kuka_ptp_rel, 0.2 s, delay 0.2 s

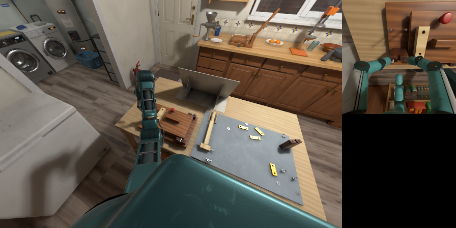R joints 56 50 84 17 -98 162, 419 -440 172, -1 2 -100, -87 49 2, 46, tips 0 -31 152, 27 16 153, -27 16 152. Torso joints 666. Base. Head -64 51. Camera 63 -68 695, 28 -56 -78, -90 -44 0

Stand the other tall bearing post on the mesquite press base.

PTP_REL {A1 0.34, A2 -0.16, A3 0.67, A4 0.34, A5 -0.43, A6 -0.02}
SET_base({forward -12.0, left 0.0, turn_left 0.04})
